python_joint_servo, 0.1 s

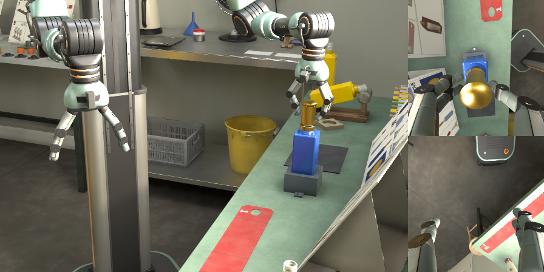R joints 24 0 81 0 -105 -90, 545 -238 253, 0 0 -100, 0 100 0, 126, tips 0 -75 146, 12 74 147, -12 74 147. L joints 7 26 93 -154 100 -143, 454 381 224, 0 0 -100, -81 -58 0, 44, tips 0 31 145, 12 -30 146, -12 -30 146. Torso joints 945. Base. Camera 1629 -481 690, -85 40 -35, 42 91 1
right.servo_j([0.426, 0.001, 1.410, 0.000, -1.836, -1.571])
right.gripper.move(0.126)
right.move_thumb(0.000, -0.075, 0.146)
right.move_index(0.012, 0.074, 0.147)
right.move_middle(-0.012, 0.074, 0.147)
left.servo_j([0.127, 0.445, 1.624, -2.691, 1.747, -2.496])
left.gripper.move(0.044)
left.move_thumb(0.000, 0.031, 0.145)
left.move_index(0.012, -0.030, 0.146)
left.move_middle(-0.012, -0.030, 0.146)
torso.move(0.945)
base.move(0.000, 0.000, 0.000)

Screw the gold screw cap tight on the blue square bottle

left.servo_j([0.123, 0.444, 1.629, -2.696, 1.742, -2.033])
left.gripper.move(0.046)
left.move_thumb(0.000, 0.033, 0.145)
left.move_index(0.012, -0.031, 0.146)
left.move_middle(-0.012, -0.031, 0.146)
